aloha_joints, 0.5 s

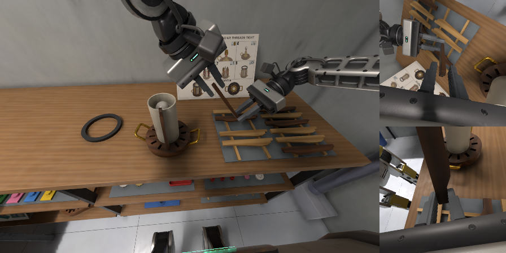R joints 108 60 -125 92 -25 68 82, 420 -201 130, -19 77 -61, 97 25 0, 20. L joints 137 15 -119 106 -43 32 81, 394 -93 259, 16 -59 -79, -19 77 -61, 22. Torso joints 416. Base. Head -5 48. Camera 119 -7 428, 67 -6 -74, -9 -100 0
[2.384, 0.265, -2.081, 1.850, -0.743, 0.555, 1.414, 0.20, 1.882, 1.042, -2.174, 1.603, -0.439, 1.182, 1.438, 0.18, 0.416, 0.000, 0.000, 0.000, -0.088, 0.836]

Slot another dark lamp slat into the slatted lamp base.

[2.383, 0.265, -2.081, 1.850, -0.743, 0.555, 1.413, 0.00, 1.881, 1.042, -2.174, 1.603, -0.437, 1.182, 1.437, 0.32, 0.416, 0.000, 0.000, 0.000, -0.088, 0.835]
